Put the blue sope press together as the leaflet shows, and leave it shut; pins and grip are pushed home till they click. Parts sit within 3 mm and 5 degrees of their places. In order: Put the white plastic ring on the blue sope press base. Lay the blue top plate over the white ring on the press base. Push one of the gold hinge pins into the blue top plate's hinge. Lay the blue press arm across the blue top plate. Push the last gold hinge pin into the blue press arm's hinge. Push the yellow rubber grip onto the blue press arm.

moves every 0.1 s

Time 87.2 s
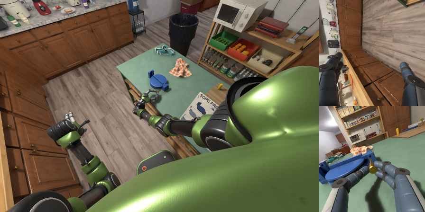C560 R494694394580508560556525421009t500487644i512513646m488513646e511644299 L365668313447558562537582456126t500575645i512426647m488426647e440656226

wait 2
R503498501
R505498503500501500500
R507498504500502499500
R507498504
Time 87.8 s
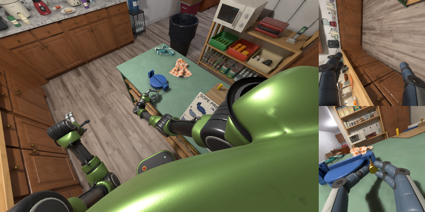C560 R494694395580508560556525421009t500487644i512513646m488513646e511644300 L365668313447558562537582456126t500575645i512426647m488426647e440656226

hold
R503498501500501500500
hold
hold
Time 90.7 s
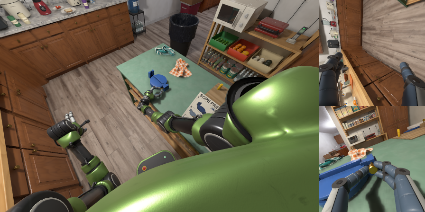C560 R504693403581507558554525420008t500487644i512513646m488512645e514643304 L365668313447558562538582456126t500575645i512426647m488426647e441656227

R510500507
R510499507
R510499506
R510499506
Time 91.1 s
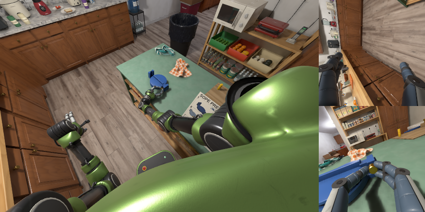C560 R505693404582507558554525420008t500487644i512513646m488512645e514642305 L365668313447558562538582456126t500575645i512426647m488426647e440656227

R510499506
R510499507
R510499506
R509499505
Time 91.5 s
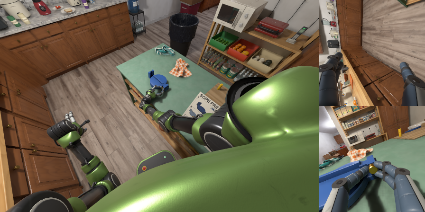C560 R507693406581507558554525420008t500487644i512513646m488512645e515642306 L365668313447558562538582456126t500575645i512426647m488426647e440656227

hold
R502499500
hold
hold
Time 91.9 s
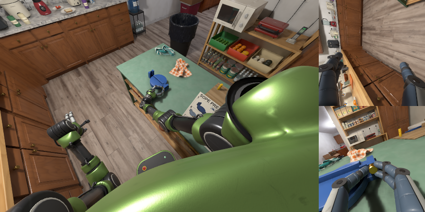C560 R507693406581507558554525420008t500487644i512513646m488512645e515642306 L365668313447558562538582456126t500575645i512426647m488426647e441656227

R502499500
hold
hold
R502499499t500520491i500479489m500481491 L509489504505501501500
Rt500509497i500491496m500492497 L517478510511501503500
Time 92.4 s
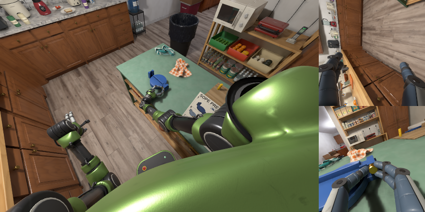C560 R507693406581507558554525420009t500487644i512513646m488512645e515642306 L365668313447557563537582457126t500575645i512426647m488426647e440656226

R501499499t500499500i500501500m500501500 L526465516517503504500
Rt500498500i500502500m500502500 L531457520521504505500
R501499498t500497500i500502500m500502500 L535452521524505506500
R499499497m500502500 L536450522525505506500
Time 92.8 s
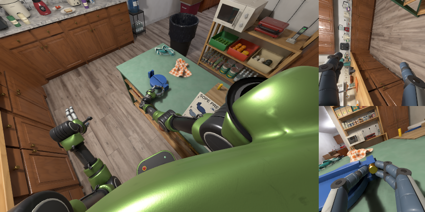C560 R507693406582507557554526420014t500484644i512516646m488515646e515642305 L373656319447541574532591473126t500575645i512426647m488426647e444656222

R491498489 L537450521525506507500
R483497478 L537449521525506507500
R482495462501500500500 L537450521525507507500
R488491447i500502500m500501500 L537450520524507507500
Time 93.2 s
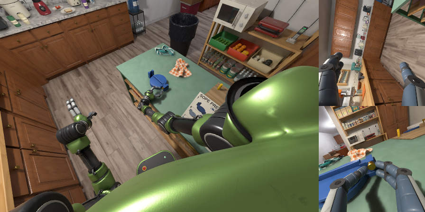C560 R503693401582507557554526420016t500483644i512516646m488516646e514644302 L385640327449517584524597495126t500575645i512426647m488426647e448656216

R499488437502501499500t500498500m500502500 L537449519524508508500
R509485431502501499500t500498500i500502500 L537449518524508509500
R516483429t500498501 L537449518524509509500
R521483430502501499500i500501500m500501500 L537449518523509510500
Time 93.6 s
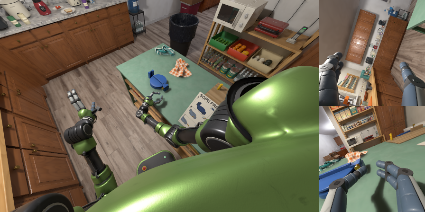C560 R503689381582506557554527420020t500481645i512518646m488518646e526653284 L396624333456491589517597518126t500575645i512426647m488426647e449656213

R524482431m500501501 L538448517523509510500
R526481431 L538448516522508511500
R527481432 L539447514522508512500
R528480432 L540445513522508512500
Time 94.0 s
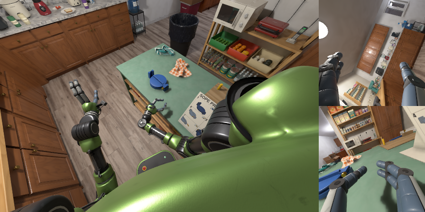C560 R510684360582505557554527420021t500480645i512519646m488519647e542656270 L407608339466466588509592539126t500575645i512426647m488426647e448656213

R528480433500501500500 L541444512522508513500
R529480433 L541444511522507513500
R529480435499500500500 L540445510521507514500
R529480438 L539446509520506513500
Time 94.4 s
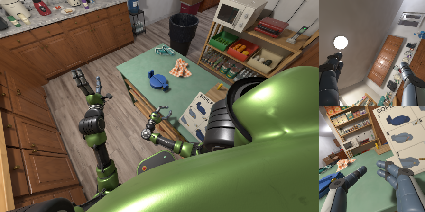C560 R518678342582506557554527420021t500480645i512519646m488519647e559655262 L418592342477445580502582557126t500575645i512426647m488426647e446656218

R526481444498500500500 L535451507518505512500
R524483451 L531457506516504511500
R519487460 L526465505513503509500
R515490469 L520472503510502508500
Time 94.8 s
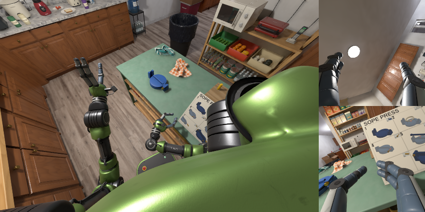C560 R526672324581507558555526420021t500480645i512519646m488519647e573652263 L430576345490427568494569572126t500575645i512426647m488426647e445656226

R509493480 L513481501
R505496488
L503496499
hold
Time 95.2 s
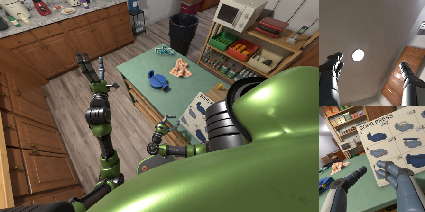C560 R529671319581507558554526420021t500480645i512519646m488519647e576651265 L433571345494424564492565576126t500575645i512426647m488426647e445656229

hold
hold
hold
hold
R500500499
R499500499
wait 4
B496499499
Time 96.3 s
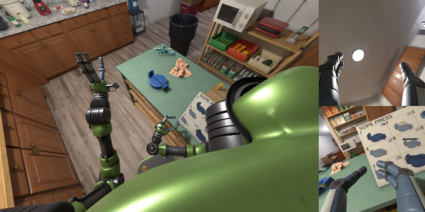C560 R528671319582507557554526420021t500480645i512519646m488519647e576651265 L433571345494424564492565576126t500575645i512426647m488426647e445656229

B488498498
B478497496
R502499496500500500500 B469496495
B461495494
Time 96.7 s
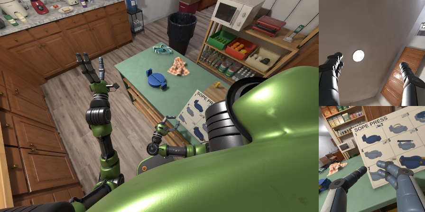C560 R529671318582507557554525420021t500480645i512519646m488519647e577651263 L434572344494424564492565576126t500575645i512426647m488426647e446656227

B453494492
B446493491
B440492490
B436491489
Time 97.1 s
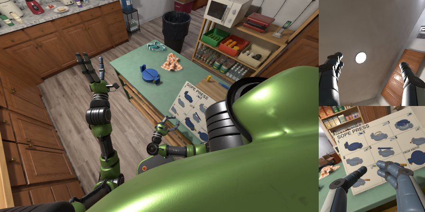C560 R528671318582507557554525420021t500480645i512519646m488519647e576651264 L433571345494424564492565576126t500575645i512426647m488426647e445656228

B432491488
B429491488
B427491488
B427491487
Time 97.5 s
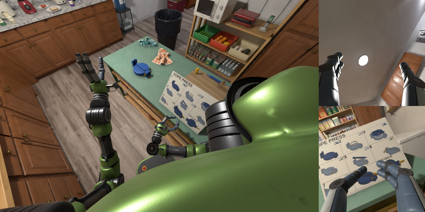C560 R528671319582507557554525420021t500480645i512519646m488519647e575651265 L433571345494424564492565576126t500575645i512426647m488426647e445656228

B428491487
B430491488
B433491489
B437491489
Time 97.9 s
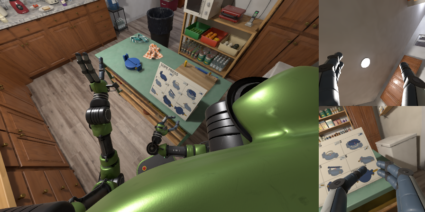C560 R528671319582507557554525420021t500480645i512519646m488519647e575651265 L433571345494424564492565576126t500575645i512426647m488426647e445656229

B442492490
B449493491
B456494493
B464495494
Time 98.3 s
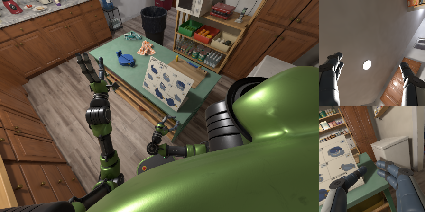C560 R528671319582507557554526420021t500480645i512519646m488519647e575651266 L433571345494424564492564576126t500575645i512426647m488426647e444656230

B473496496
R499500501 B482498497
B491499498
B497497499
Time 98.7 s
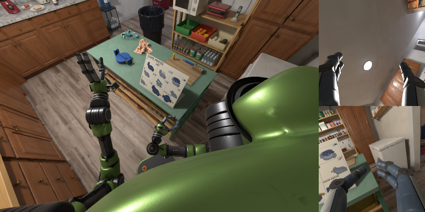C560 R528671319582507557554526420021t500480645i512519646m488519647e575651266 L433571345494424564492564576126t500575645i512426647m488426647e444656230

B500490500
B499481500
B498472500
B497463500
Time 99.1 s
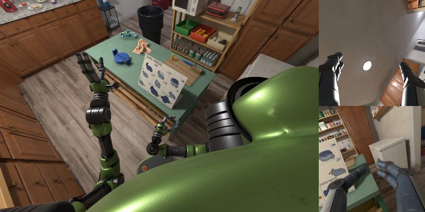C560 R529671319582507557554525420021t500480645i512519646m488519647e578651265 L434572345494424564492565576126t500575645i512426647m488426647e447656229

B497455499
B496448499
B496442499
B495437500
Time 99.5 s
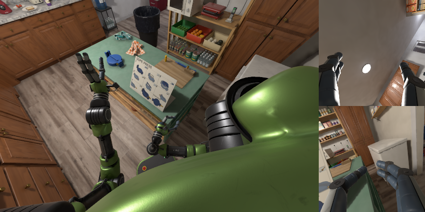C560 R528671319582507557554525420021t500480645i512519646m488519647e576651265 L433571345494424564492565576126t500575645i512426647m488426647e445656229

B495434500
B495432499
B495430499
B495430499
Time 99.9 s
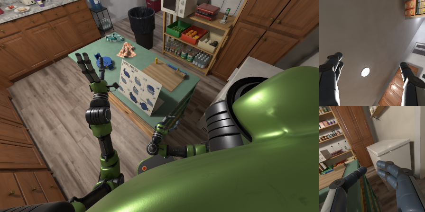C560 R528671319582507557554525420021t500480645i512519646m488519647e576651265 L433571345494424564492565576126t500575645i512426647m488426647e445656229

B495431499
B495434499
B495437499
B496443500
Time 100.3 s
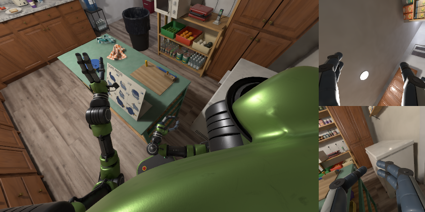C560 R528671319582507557554525420021t500480645i512519646m488519647e575651264 L433571345494424564492565576126t500575645i512426647m488426647e444656228

B496449500
B497456500
B497464499
B498472499
